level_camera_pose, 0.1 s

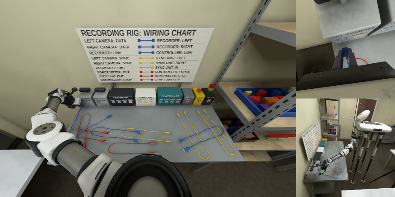R -538 609 515, 0 91 41, 100 0 1, 16. Base. Head 0 46. Camera 674, 0 72 70, 100 0 0
R366652379500591541600500501016 B500500500 E500500

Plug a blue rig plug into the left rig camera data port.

R366652379500591541600500501000 E501500
